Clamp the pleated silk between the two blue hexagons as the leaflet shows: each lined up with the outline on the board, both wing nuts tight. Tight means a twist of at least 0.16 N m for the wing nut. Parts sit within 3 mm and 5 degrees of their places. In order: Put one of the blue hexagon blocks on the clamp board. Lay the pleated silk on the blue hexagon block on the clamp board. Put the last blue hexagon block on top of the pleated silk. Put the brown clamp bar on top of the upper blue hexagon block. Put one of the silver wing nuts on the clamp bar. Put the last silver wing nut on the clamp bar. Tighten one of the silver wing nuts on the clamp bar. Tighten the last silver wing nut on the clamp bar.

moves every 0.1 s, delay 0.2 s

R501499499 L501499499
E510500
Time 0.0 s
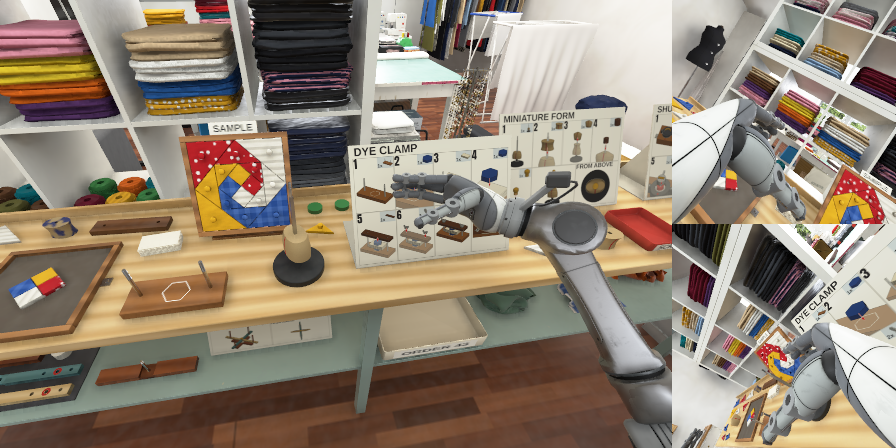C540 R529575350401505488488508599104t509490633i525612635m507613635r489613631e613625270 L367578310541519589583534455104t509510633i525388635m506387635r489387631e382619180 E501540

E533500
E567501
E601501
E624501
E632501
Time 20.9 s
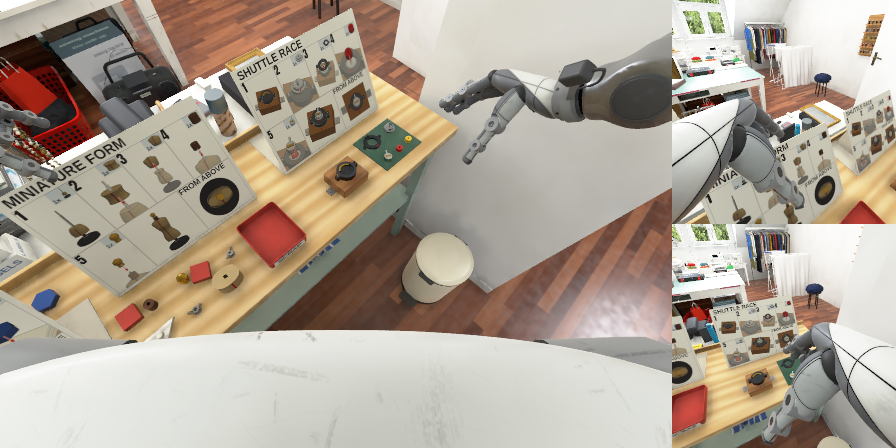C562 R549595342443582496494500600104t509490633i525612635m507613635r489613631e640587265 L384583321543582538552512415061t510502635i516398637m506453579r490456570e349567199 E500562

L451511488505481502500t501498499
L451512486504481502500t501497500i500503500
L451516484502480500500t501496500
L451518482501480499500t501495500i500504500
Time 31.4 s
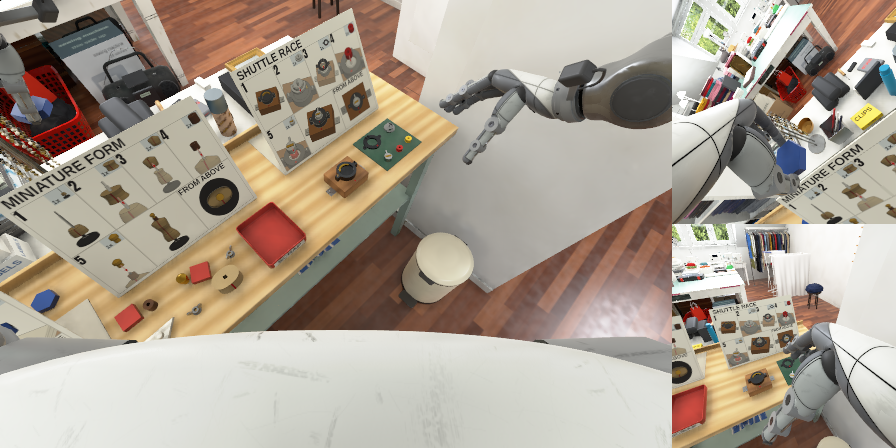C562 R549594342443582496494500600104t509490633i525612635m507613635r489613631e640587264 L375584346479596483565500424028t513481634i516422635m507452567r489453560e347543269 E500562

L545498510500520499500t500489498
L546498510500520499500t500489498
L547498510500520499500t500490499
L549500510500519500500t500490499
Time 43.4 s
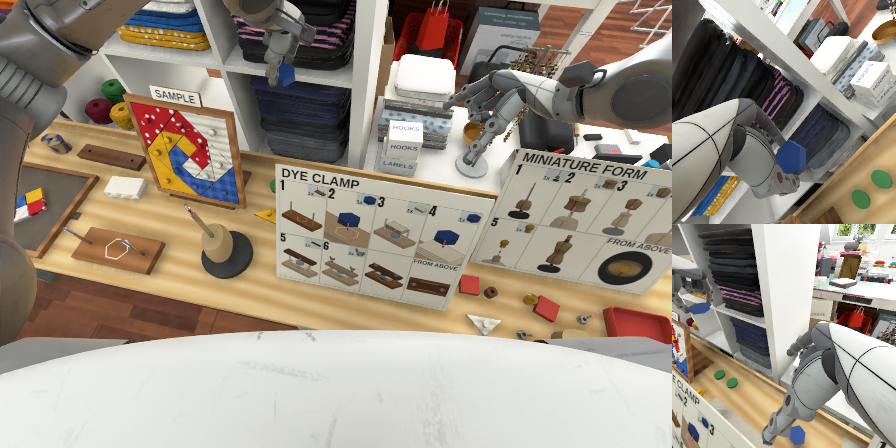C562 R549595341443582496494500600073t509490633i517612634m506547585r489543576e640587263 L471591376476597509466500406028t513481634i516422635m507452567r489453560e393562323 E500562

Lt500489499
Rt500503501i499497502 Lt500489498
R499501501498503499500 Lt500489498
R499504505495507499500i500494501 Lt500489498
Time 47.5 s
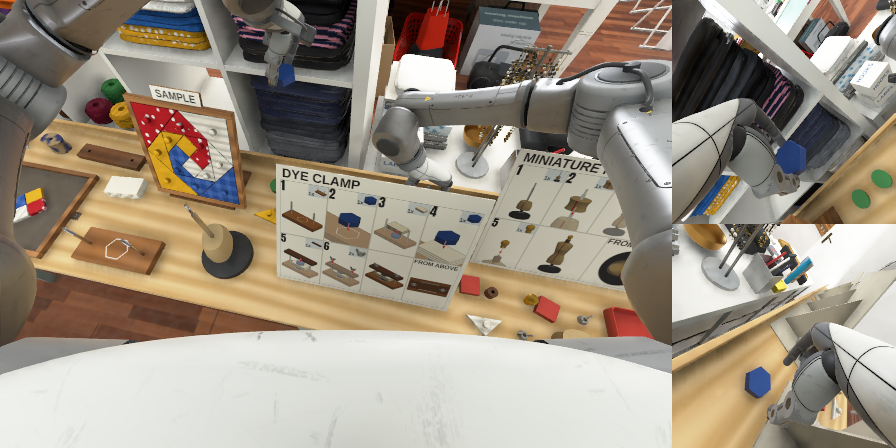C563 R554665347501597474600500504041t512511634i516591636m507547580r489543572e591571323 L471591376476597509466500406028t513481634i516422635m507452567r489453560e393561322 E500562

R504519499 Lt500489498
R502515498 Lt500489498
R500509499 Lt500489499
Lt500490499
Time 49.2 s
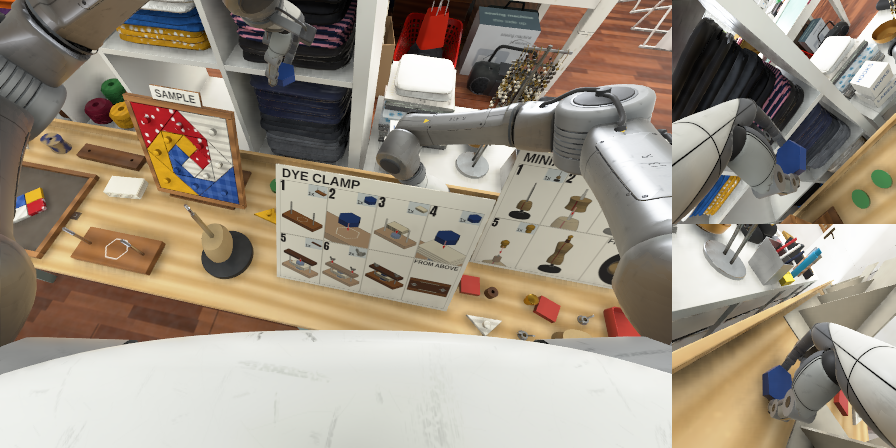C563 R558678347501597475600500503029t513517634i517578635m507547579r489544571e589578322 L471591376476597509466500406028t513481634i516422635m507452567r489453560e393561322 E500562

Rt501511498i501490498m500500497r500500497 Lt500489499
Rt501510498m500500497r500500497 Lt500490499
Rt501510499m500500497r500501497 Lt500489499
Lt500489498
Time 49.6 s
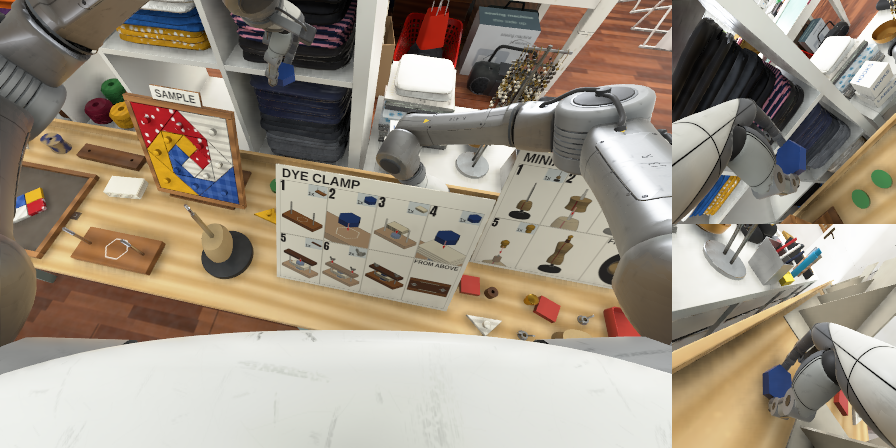C563 R558678347501597475600500503027t513519634i517578635m507547574r489544566e589578322 L471591376476597509466500406028t513481634i516422635m507452567r489453560e393561322 E500562

Rt501510499m500500497r500501497 Lt500489498
Lt500489498
Lt500489498
Rm500501498r500501498 Lt500489499
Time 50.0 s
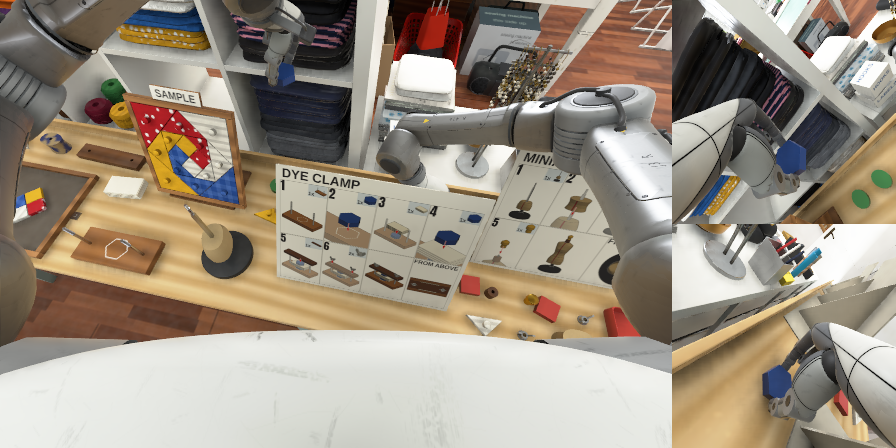C563 R558678347501597475600500503028t513519634i517578635m507547570r489545563e589578322 L471591376476597509466500406028t513481634i516422635m507452567r489453560e393561322 E500562

Lt500489499
Lt500489499
Lt500489498
R499493499 Lt500489498
R499481499500498500500 Lt500489498
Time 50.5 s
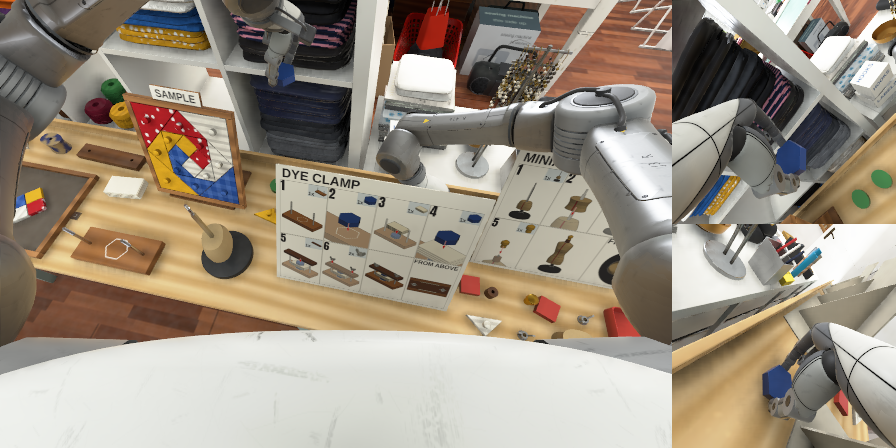C563 R558678347501597475600500503028t513519634i517578635m507548568r489546560e589578322 L471591376476597509466500406028t513481634i516422635m507452567r489453560e393561322 E500562

R500466502500495500500 Lt500489498
R500454506500490500500 Lt500489498
R499447508500485500500 Lt500489499
R499443509499482500500 Lt500490499
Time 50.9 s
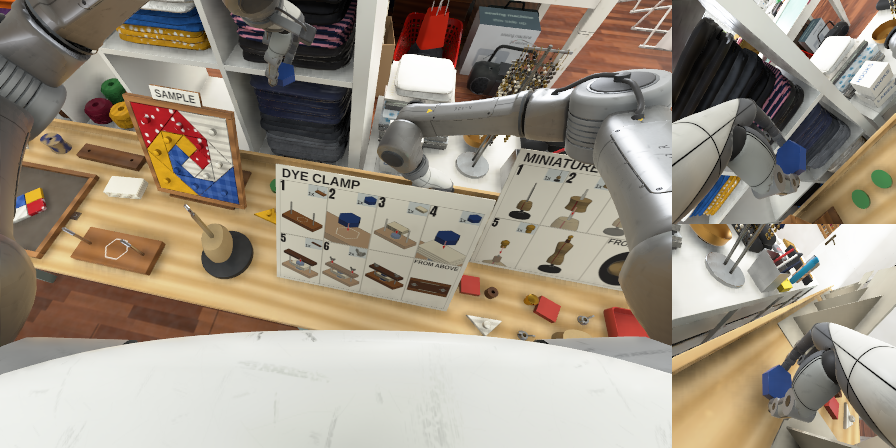C563 R557669348502597475600500508028t513519634i517578635m507548568r489546560e592573323 L471591376476597509466500406028t513481634i516422635m507452567r489453560e393561322 E500562

R501442509499481500500 Lt500489499
R502442507499481500500 Lt500489498
R503443504500481500500 Lt500489498
R505442502500480500500 Lt500489498
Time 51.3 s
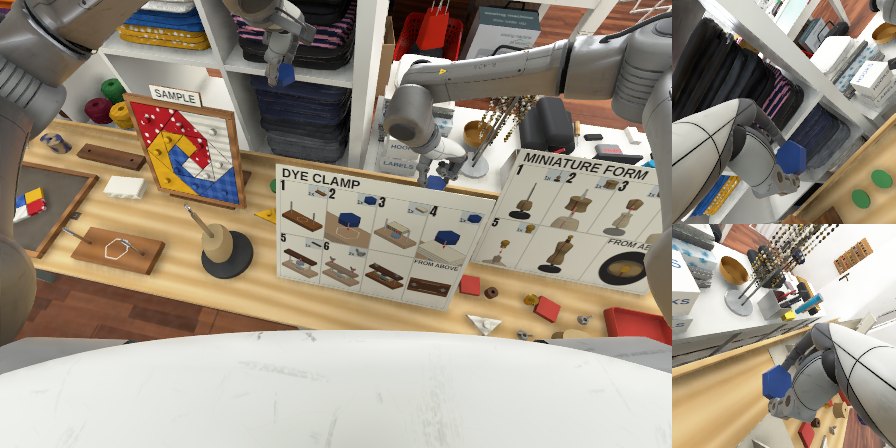C563 R558643353509597476593500536028t513519634i517578635m507548568r489546560e598552324 L471591376476597509466500406028t513481634i516422635m507452567r489453560e393561322 E500562

R507442500500481500500 Lt500489498
R510442497499481500500 Lt500489499
R513444495499481500500 Lt500489499
R517446493500480500500 Lt500489499
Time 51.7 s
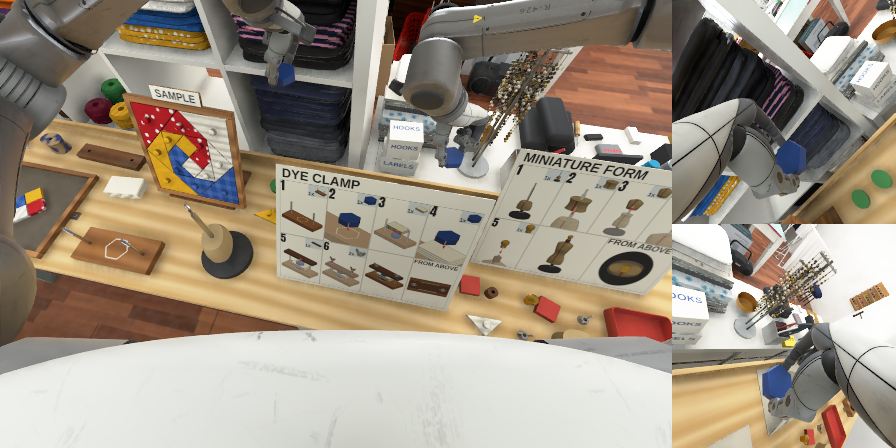C563 R560622353514597480582500558028t513519634i517578635m507548568r489546560e604538321 L471591376476597509466500406028t513481634i516422635m507452567r489453560e393561322 E500562

R520449491500480499500 Lt500489498
R525452488500481499500 Lt500489498
R530457486499481500500 Lt500489498
R535463485499481500500 Lt500489498
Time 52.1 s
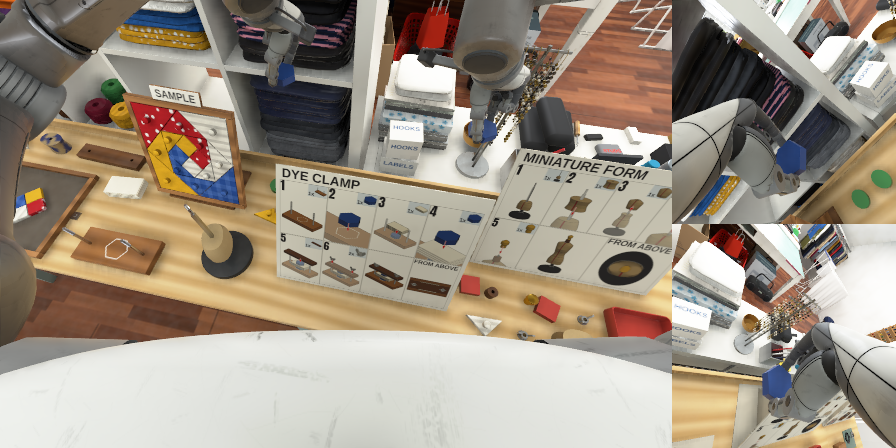C563 R569598350521597485559500580028t513519634i517578635m507548568r489546560e619519305 L471591376476597509466500406028t513481634i516422635m507452567r489453560e393561322 E500562

R539468484500481500500 Lt500489498
R542473484500482500500 Lt500489499
R540477485500485500500 Lt500490499
R529480490500490500500 Lt500489499
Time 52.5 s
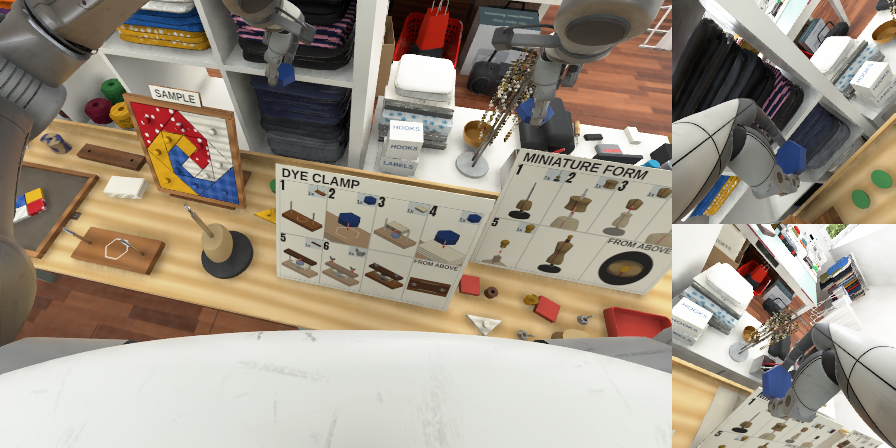C563 R583586346524597491538500592028t513519634i517578635m507548568r489546560e631513287 L471591376476597509466500406028t513481634i516422635m507452567r489453560e393561322 E500562

R516484495500495500500 Lt500489498
R506491498 Lt500489498
Rt503511499i500491499r500501500 Lt500489498
R498499500500500500500 Lt500489498
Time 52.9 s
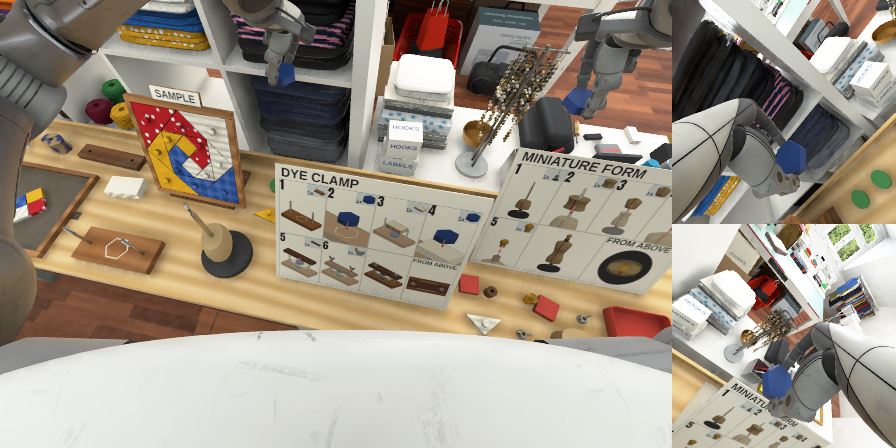C562 R594579343524597494526500596028t513519634i517578635m507548568r489546560e640513267 L471590376476597509466500406028t513481634i516422635m507452567r489453560e393561323 E500562

Lt500489499
Lt500489499 B498501499
Rt503510499i501489498 Lt500489499 B488505497
Lt500489498 B473512493
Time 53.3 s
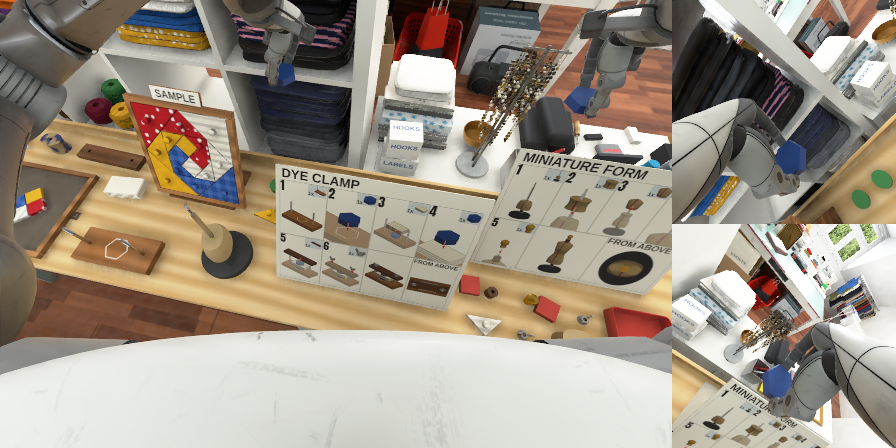C563 R594579343524597493526500596028t513520634i516579636m507548568r489547560e641513265 L471591376476597509466500406028t513481634i516422635m507452567r489453560e393561322 E500562

R497497494 Lt500489498 B460518489
Lt500489498 B453522487
Lt500489498 B452522487
Lt500489498 B458519488
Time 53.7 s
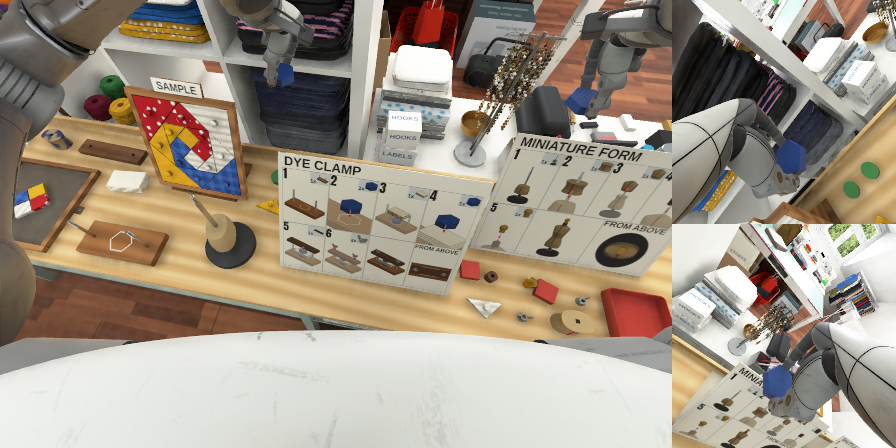C563 R593579341524597493526500596028t513519634i516578636m507548568r489547560e641512266 L470591374475597509466500406028t513481634i516422635m507452567r489453560e392561322 E500562

Lt500489499 B471513491
Lt500489499 B487506496
Lt500489499 B497504499
Lt500489498 B500509499
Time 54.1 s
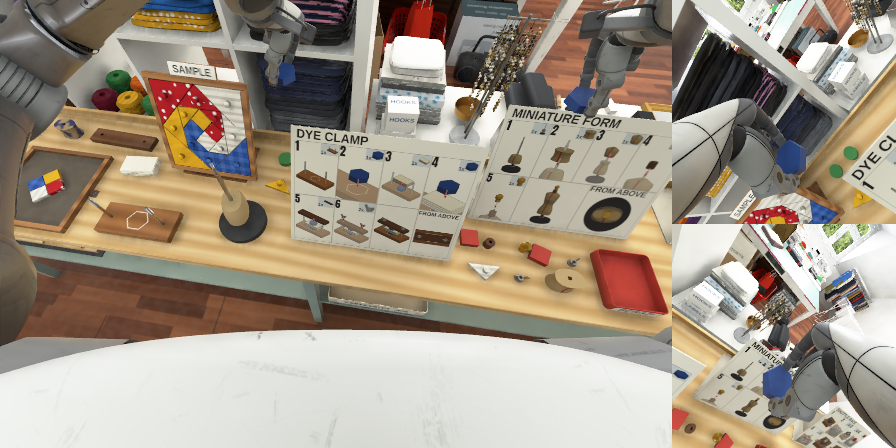C562 R594578344525597494526499596028t513519634i516578636m507548568r489547560e642513270 L471590378476597510466501406028t513481634i516422635m507452567r489453560e395562327 E500562

Lt500489498 B498516498
Lt500489498 B497523497
Lt500489498 B496530496
Lt500489498 B495537495
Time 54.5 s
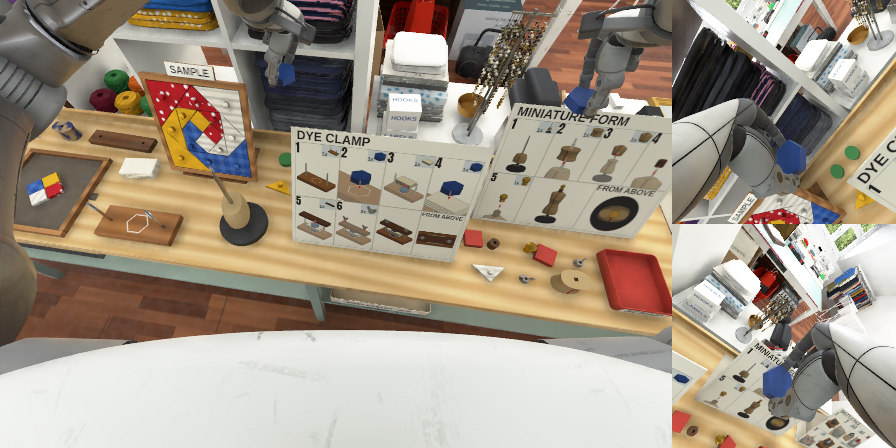C563 R593580342524597493526501596028t513519634i516578636m507548568r489547560e640513264 L470591376475596509466500406028t513481634i516422635m507452567r489453560e392561321 E500562

Lt500489499 B494543494
Lt500490499 B494549493
Lt500489499 B494554493
Lt500489498 B493558492
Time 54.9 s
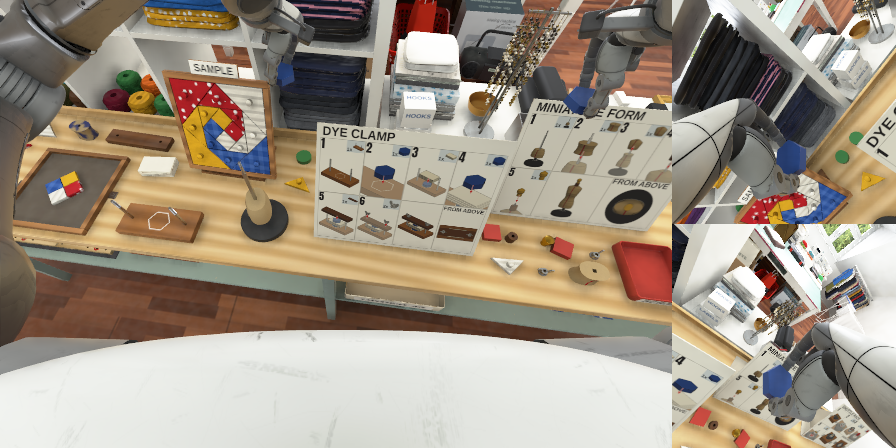C562 R594579343524597493526500596028t513519634i516578636m507548568r489547560e643513267 L470591376476597509466500406028t513481634i516422635m507452567r489453560e394561323 E500562

Lt500489498 B492563491
Lt500489498 B492567491
Lt500489498 B491570491
Lt500489499 B491573490
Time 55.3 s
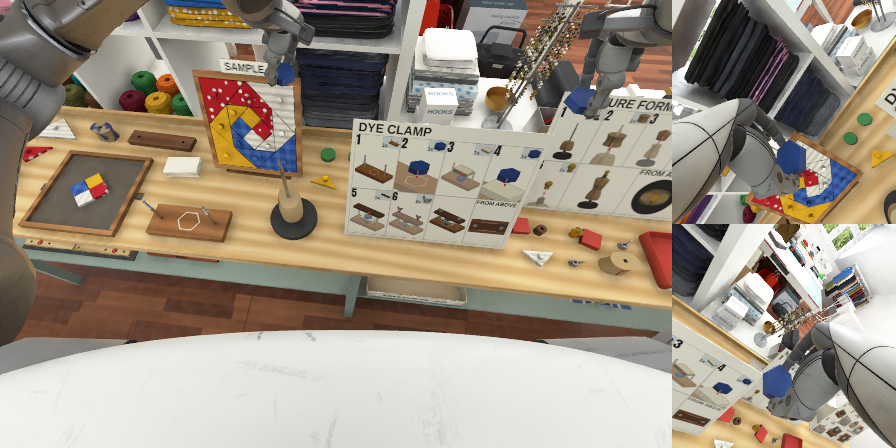C563 R593579342524597493526500596028t513519634i516578636m507548568r489547560e643513266 L470591376475597509466500406028t513481634i516422635m507452567r489453560e395561322 E500562

Lt500489499 B491575490
Lt500489499 B491576490
Lt500489498 B491577489
Lt500489498 B491577489
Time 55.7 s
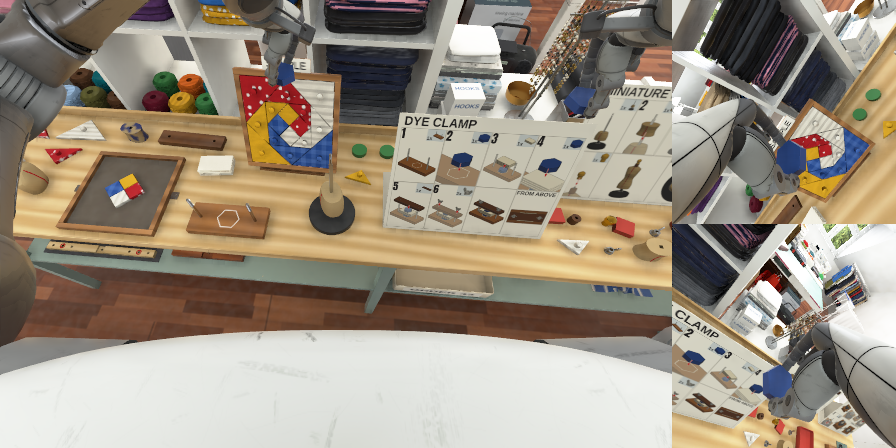C562 R594579343524597493526500596028t513519634i516578636m507548568r489547560e644513267 L471591376476597509466500406028t513481634i516422635m507452567r489453560e396561323 E500562

Lt500489498 B491576490
Lt500489498 B490575490
Lt500489498 B491573490
Lt500489499 B491570490
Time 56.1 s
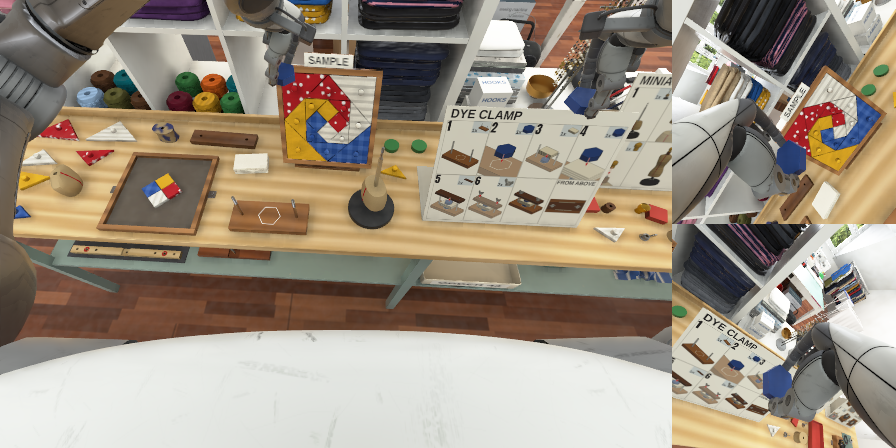C562 R594579343524597493526500596028t513519634i516578636m507548568r489547560e641513265 L471591376476597509466500406028t513481634i516422635m507452567r489453560e393561323 E500562

Lt500490499 B492567491
Lt500489499 B492563492
Rt501510499i502489498 Lt500489498 B493559492
Lt500489498 B493553492
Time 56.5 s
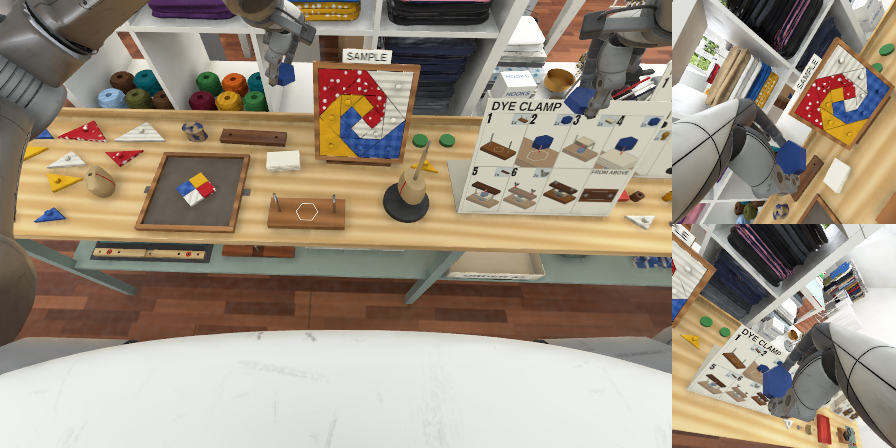C562 R594579343524597493526500596028t513519634i516578636m507548568r489547560e641513266 L471591376476597509466500406028t513481634i516422635m507452567r489453560e393561323 E500562

Lt500489498 B494548493
Lt500489498 B495543494
Lt500489499 B496536495
Lt500489499 B496529496
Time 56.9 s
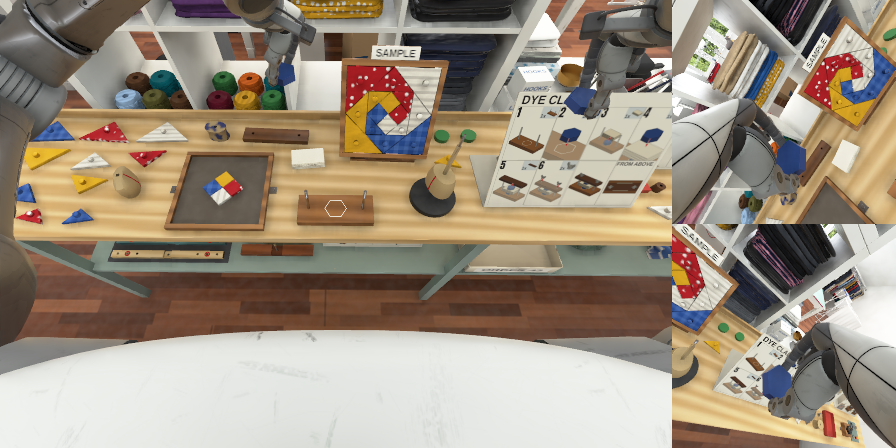C562 R594579343524597493526500596028t513519634i516578636m507548568r489547560e644513266 L471591376476597509466500406028t513481634i516422635m507452567r489453560e396561323 E500562

Lt500489499 B497523497
Lt500489498 B498517498
Lt500489498 B499509499
Lt500489498
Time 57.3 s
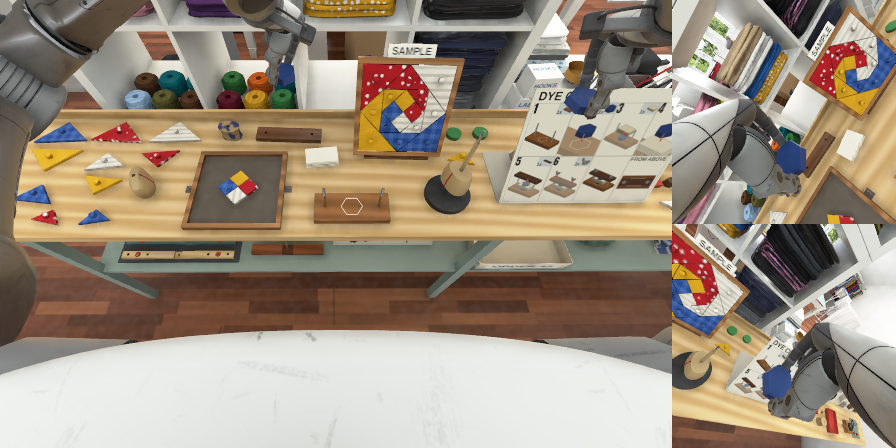C562 R594579343525597493526500596028t513519634i516578636m507548568r489547560e642513266 L471591376476597509466500406028t513481634i516422635m507452567r489453560e394561323 E500562

Lt500489498
Lt500489498
Lt500489499
Lt500490499
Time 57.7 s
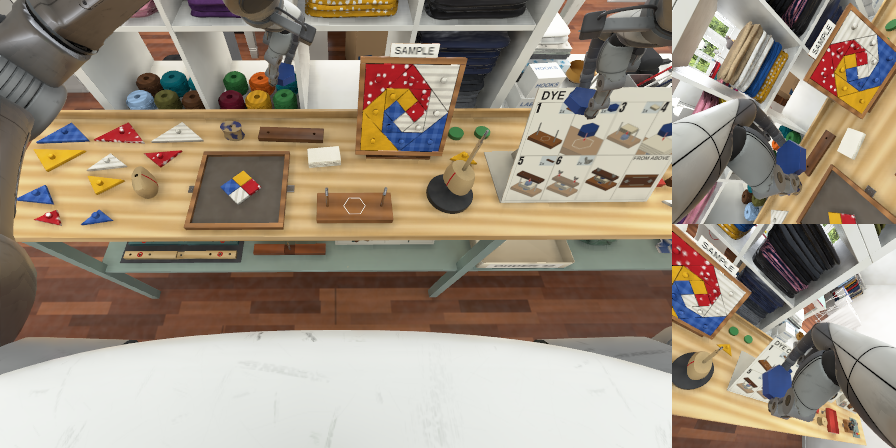C562 R594579343524597493526500596028t513519634i516578636m507548568r489547560e641513265 L471591376476597509466500406028t513481634i516422635m507452567r489453560e393561323 E500562

Lt500489499
Lt500489498
Lt500489498
Lt500489498
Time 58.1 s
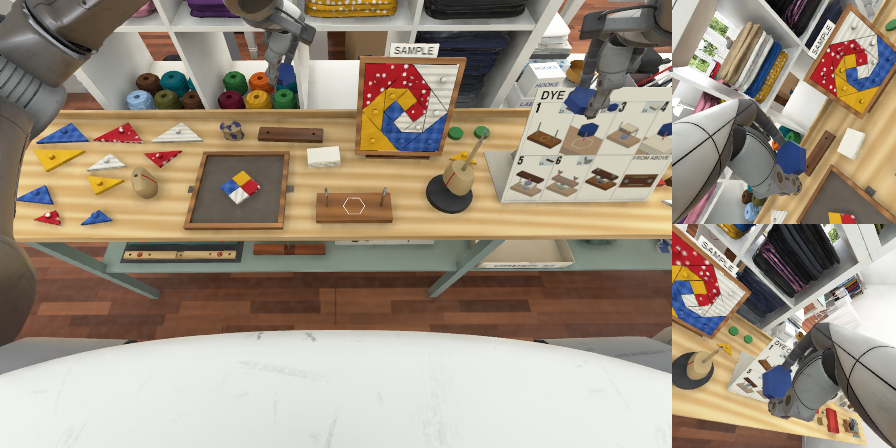C562 R594579343524597493526500596028t513519634i516578636m507548568r489547560e641513265 L471591376476597509466500406028t513481634i516422635m507452567r489453560e393561323 E500562

Lt500489498
Lt500489499
R498501498 L498502498t500489499
R498506498e499508503 L498507498t500489499e501509500
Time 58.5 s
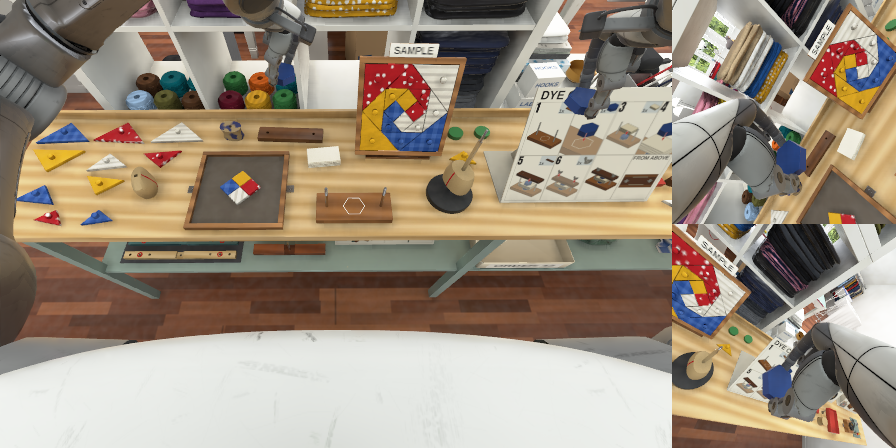C562 R594579343524597493526500596028t513519634i516578636m507548568r489547560e641513265 L471591376476597509466500406028t513481634i516422635m507452567r489453560e393561322 E500562

R499513499e499515503 L499513499t500489498e501516501
R499519499e499521503 L499519499t500489498e502521501
R499523499e499523504 L499523499t500489498e501523500
R499527499e499524505 L499527499t500489498e500525499
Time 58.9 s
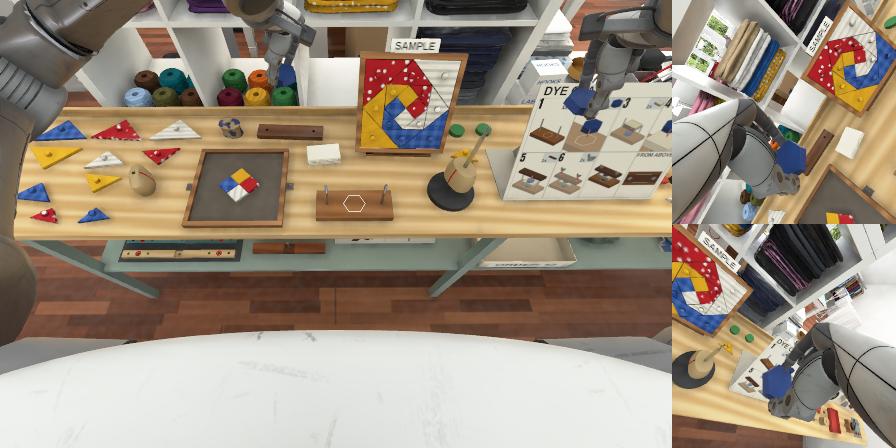C562 R594579343524597493526500596028t513519634i516578636m507548568r489547560e641513266 L471591376476597509466500406028t513481634i516422635m507452567r489453560e393562323 E500562

R499524499e499523504 L499524499t500489498e501524500
R498521498e499522503 L499521498t500489499e501523500
R499520498e499522503 L499520498t500490499e501522500
R499519498e499521503 L499519498t500489499e501521500
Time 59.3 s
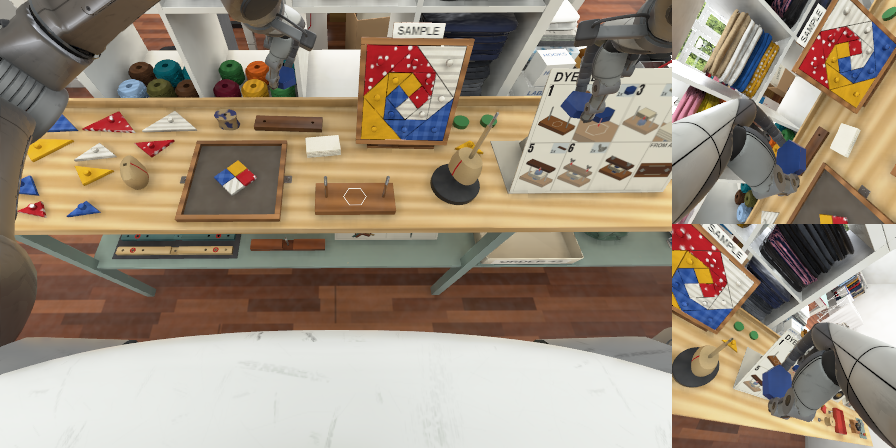C563 R594581343524597493526500596028t513519634i516578636m507548568r489547560e641513266 L471592376476597509466500406028t513481634i516422635m507452567r489453560e393562322 E500562

R499519499e499521503 L499520499t500489498e501521500
R499519499e499522503 L499520499t500489498e501522501
R499520499e499522503 L499520499t500489498e501522500
R499520499e499521503 L499520499t500489498e501522500
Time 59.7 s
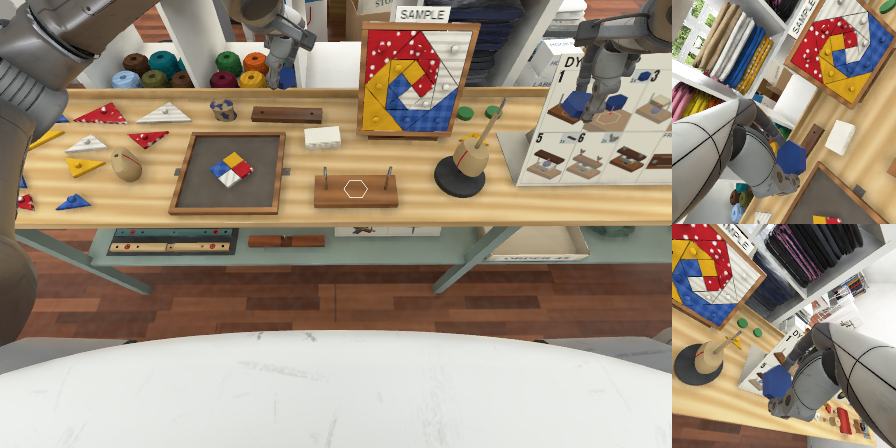C562 R594581343524597493526500596028t513519634i516578636m507548568r489547560e641512266 L471593376476597509466500406028t513481634i516422635m507452567r489453560e393561322 E500562

R498520498e499521503 L499520498t500489499e501522500
R498520498e499522503 L499520498t500489499e501522500
R499520498e499522503 L499520499t500489499e501522500
R499519499e499521503 L499520499t500489498e501521500
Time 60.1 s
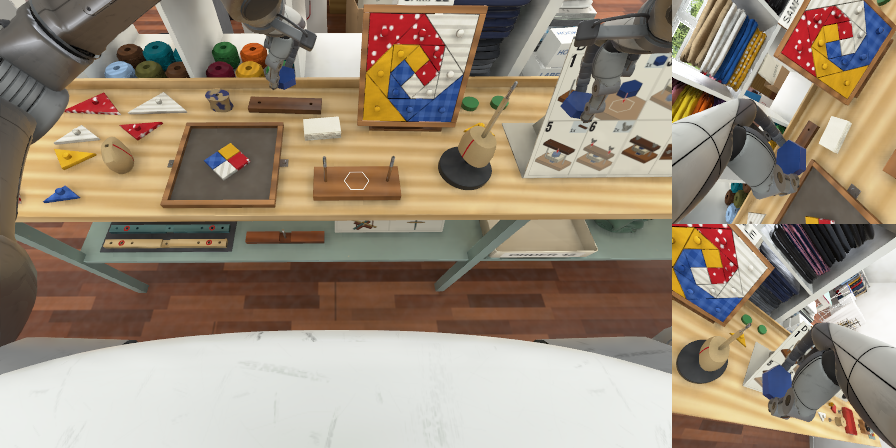C562 R594581343524597493526500596028t513519634i516578636m507548568r489547560e641513266 L471592376476597509466500406028t513481634i516422635m507452567r489453560e393562322 E500562

R499518499e499521503 L499519499t500489498e501521500
R499518499e499521503 L499519499t500489498e501521500
R499516499e499520502 L499516499t500489498e501519501
R499511499e499518501 L499512498t500489498e501517501
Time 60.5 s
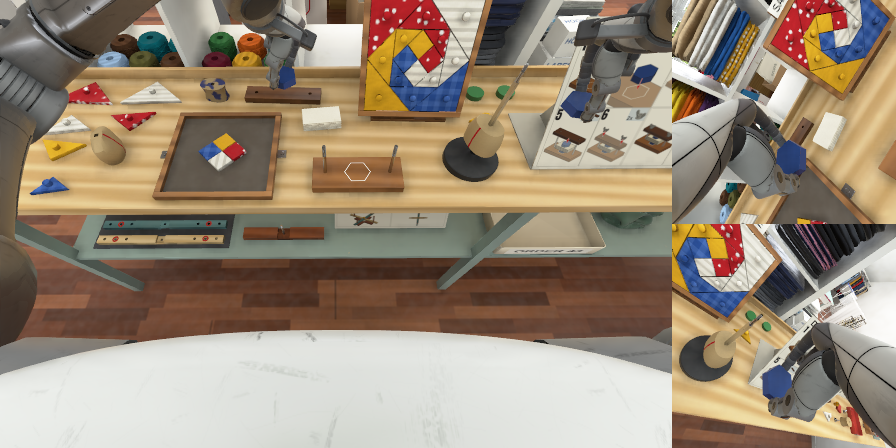C562 R594581343524597493526500596028t513519634i516578636m507548568r489547560e641512266 L471592376476597509466500406028t513481634i516422635m507452567r489453560e393561322 E500562

R499505499 Lt500489499
Lt500490499
L499499499t500489499
Lt500489498
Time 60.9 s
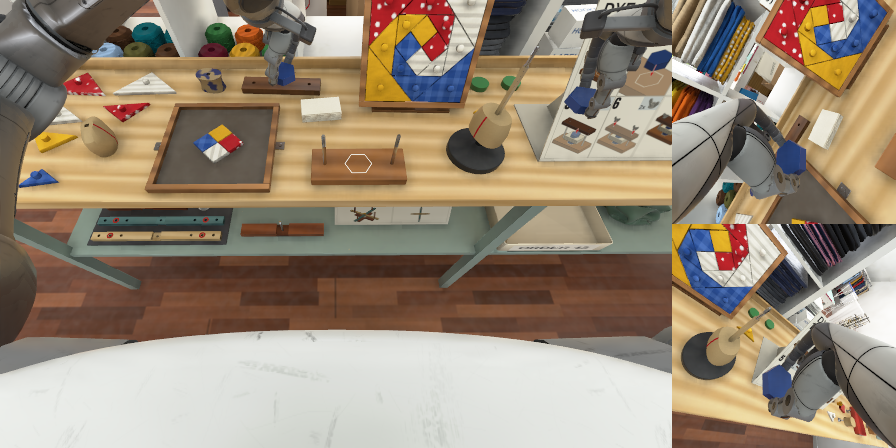C563 R594579343524597493526500596028t513519634i516578636m507548568r489547560e641513265 L471590376476597509466500406028t513481634i516422635m507452567r489453560e393561323 E500562

Lt500489498
Lt500489498
L507502494500499500500t500489498
L518506489500497500500t500489499
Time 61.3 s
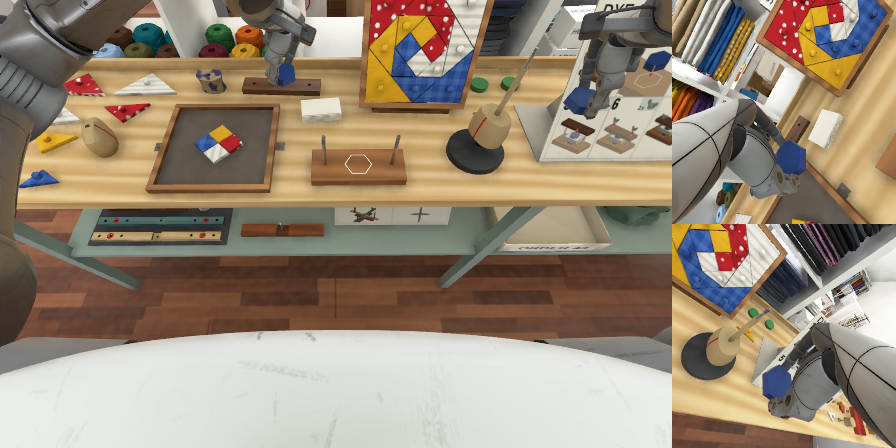C562 R594579343524597493526500596028t513519634i516578636m507548568r489547560e641513266 L471591376476597509466500406028t513481634i516422635m507452567r489453560e393562323 E500562

L532512485500493500500t500489499
L542517485500489499500t500489499e540492518
L546521486500487499500t500489498e546479520
L545523485501486499500t500489498e547476518
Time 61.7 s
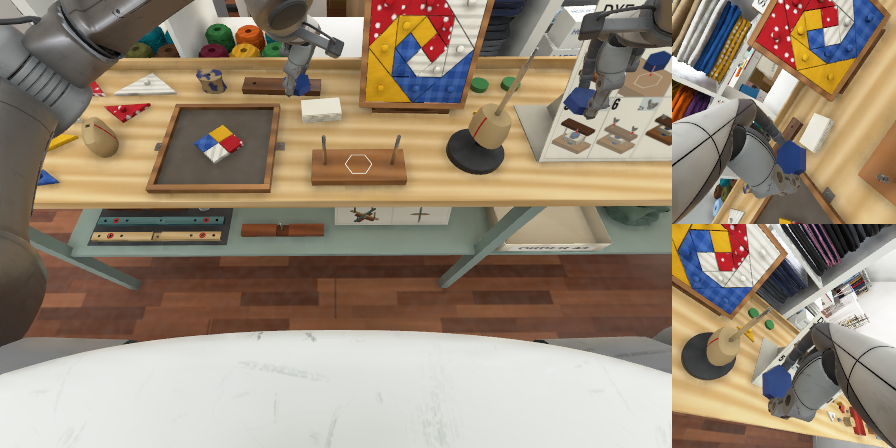C562 R594579343524597493526500596028t513519634i516578636m507548568r489547560e641513266 L483596371476597506475500403028t513481634i516422635m507452567r489453560e404561328 E500562

L542526482501487499500t500489498e548478515
R498498498e499499503 L539527479500488499500t500489498e549480512
L530528474500489499500t500489498e544488507
L521527470500490499500t500489499e536492504
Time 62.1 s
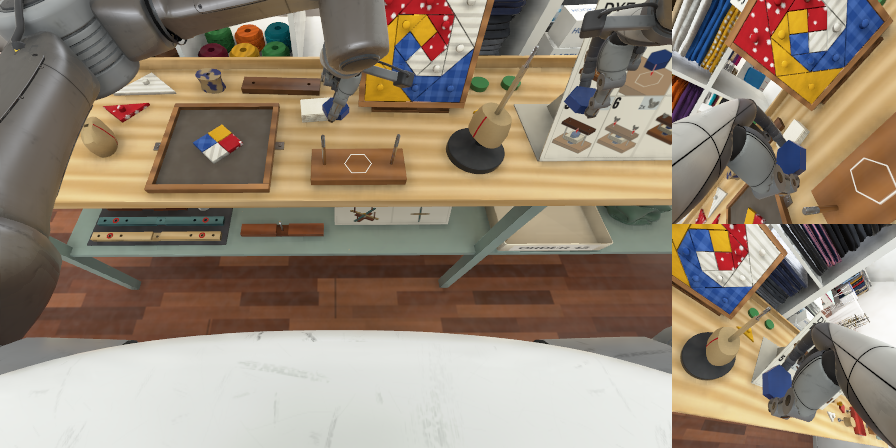C562 R594579343524597493526500596028t513519634i516578636m507548568r489547560e640512266 L498604366475597503491501400028t513481634i516422635m507452567r489453560e418553333 E500562

L507524473500493499500t500490499e519497502
L498515481500496499500t500489499e507495501
L494507489t500489498e501496500
L496502495t500489498
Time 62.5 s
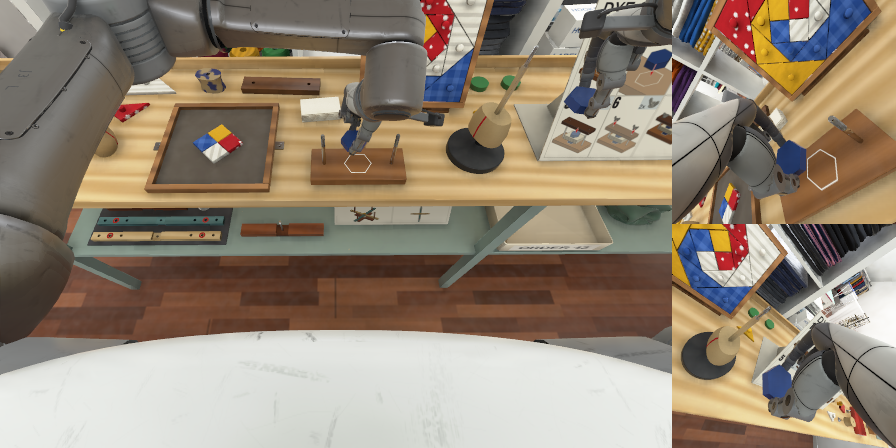C562 R594579343524597493526500596028t513519634i516578636m507548568r489547560e640513266 L505616354476597501504502400028t513481634i516422635m507452567r489453560e433549335 E500562

Lt500489498
Lt500489498
L500499499t500489499
L503506499t500489499
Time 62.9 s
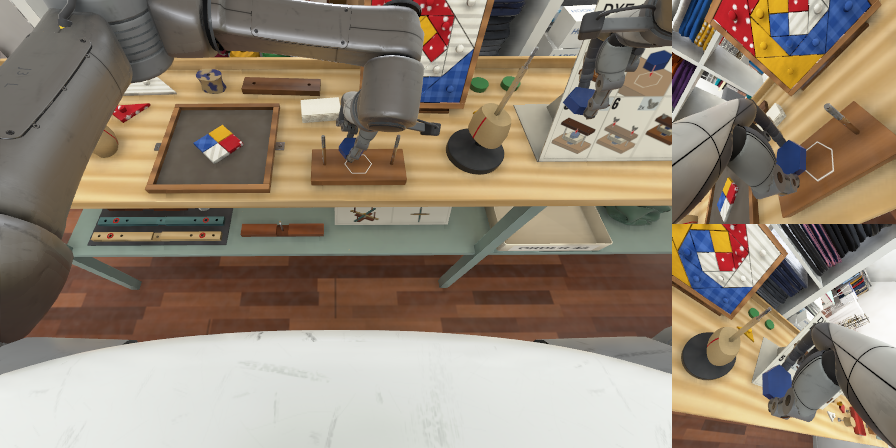C562 R594579343524597493526500596028t513519634i516578636m507548568r489547560e640513266 L505617353476597500504501400028t513481634i516422635m507452567r489453560e433548335 E500562

L508514498500501500500t500489499
L509519498t500489498
L507517498t500489498
L504515498t500489498
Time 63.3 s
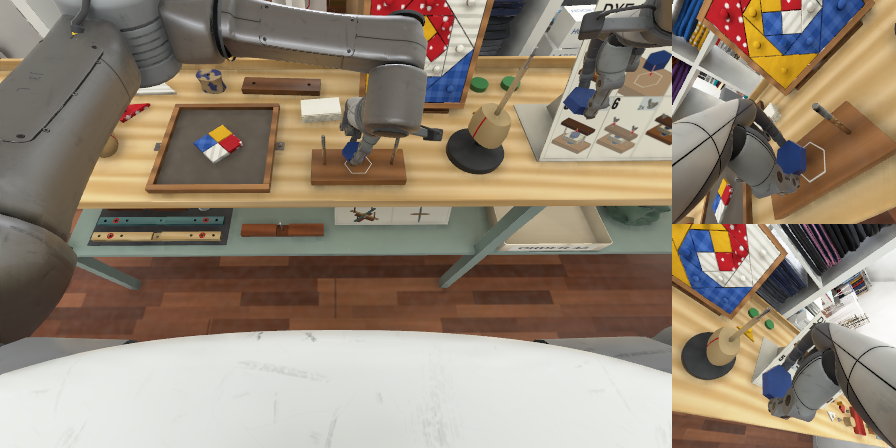C562 R594579343524597493526500596028t513519634i516578636m507548568r489547560e641513266 L507621353476597500504501400028t513481634i516422635m507452567r489453560e435550335 E500562

L501512498501501499500t500489498
L500508499t500489498
Lt500491499i501509499
Lt500496500i501504500
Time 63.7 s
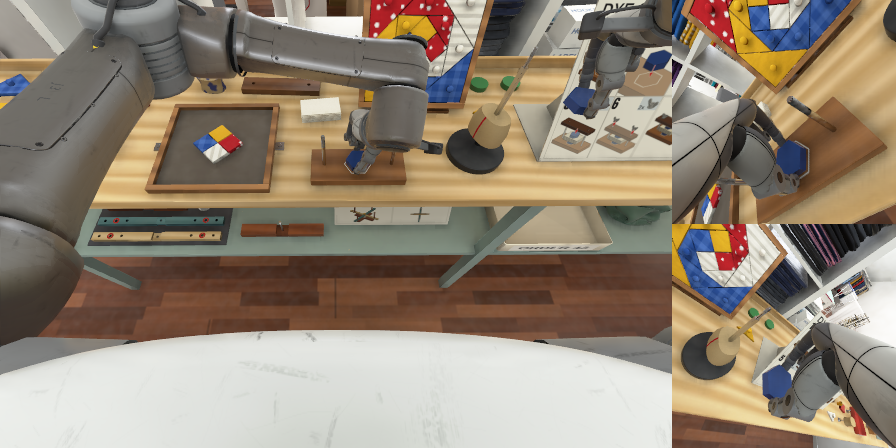C562 R594579343524597493526500596028t513519634i516578636m507548568r489547560e640513266 L509627353477597501503502400028t513481634i516422635m507452567r489453560e437554335 E500562

Lt500501500i500499500
hold
Lt500501500
Li500499500
Lt500502500i500498500
Lt499505500i500493500m500501503r500501502
Lt499506500i500492500m500501506r500502505
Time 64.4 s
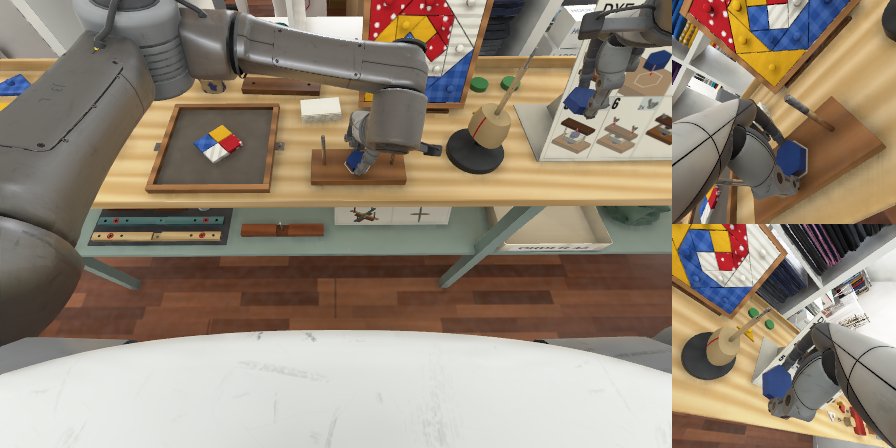C562 R594579343524597493526500596028t513519634i516578636m507548568r489547560e640513266 L509628353477597501503502400031t513483634i516420636m507452567r489453560e437555335 E500562

Lt499503500m500500506r500501506
Lm500500507r500501506
Lt500499500m500500506r500501505
Lm500501505r500502504
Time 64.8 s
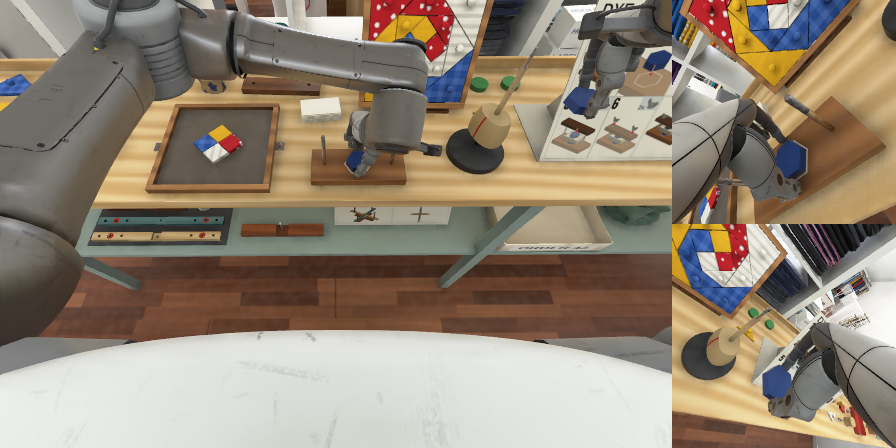C562 R594579343524597493526500596028t513519634i516578636m507548568r489547560e640513266 L509628353477597501503502400040t512488634i516412636m507452575r489455567e437555335 E500562

Lm500500503
hold
Lr500500501
hold
L499498499
L499489500500499499500
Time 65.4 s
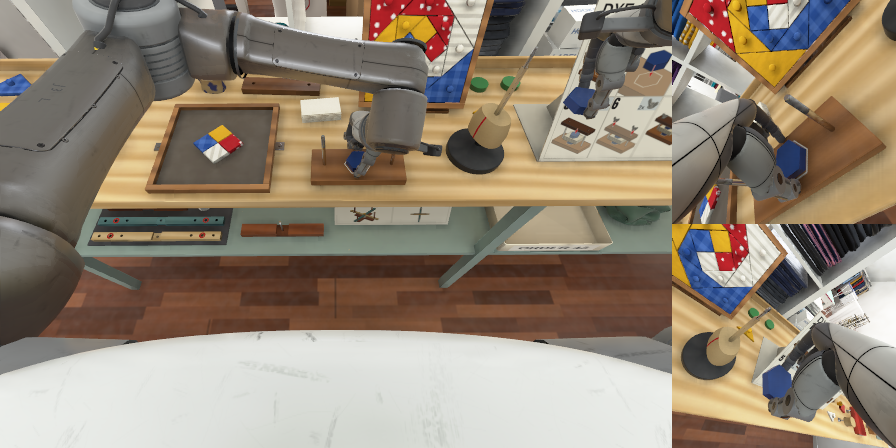C562 R594579343524597493526500596028t513519634i516578636m507548568r489547560e640513266 L509628353477597501503502400039t512487634i516412636m507453580r489457571e437555335 E500562

L499477502500499498500t500501500i500498500
L494471512500498493500t500502500i500497500
L488471524501496487500i500498500e465492499
L479479535501495483500t499503500i500497500e454502495
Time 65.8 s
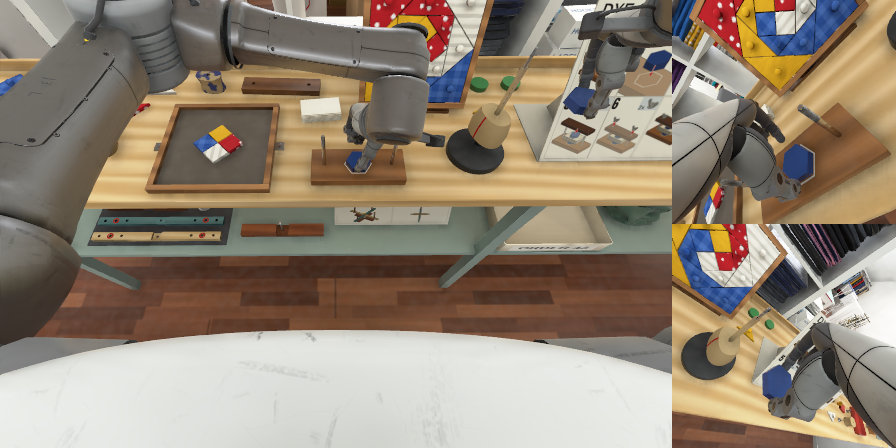C562 R594579343524597493526500596028t513519634i516578636m507548568r489547560e640513266 L509622354479598501504502400040t512488634i516411636m507453580r489457571e436552335 E500562

Re499500502 L472487539501496481500i500498500
L467496540502497481500t499504500i500496500
L463503539502497480500t499502500i500498500
L461505537502498480500t499504500i500496500
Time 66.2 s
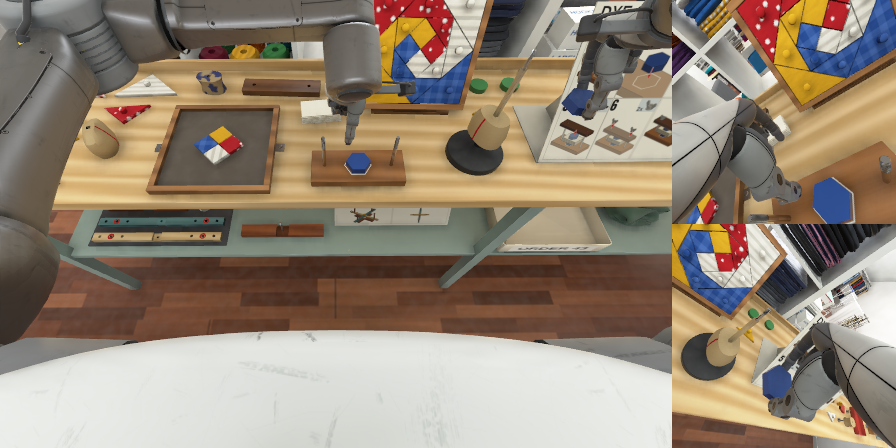C563 R594579343524597493526500596028t513519634i516578636m507548568r489547560e641513266 L500614371505600501510501401045t512491634i516407636m507453580r489457571e414552332 E500562

L459510534502498480500
L459513530503499480500t500502500i500498500
L461515526503499481500
L470514519502500485500
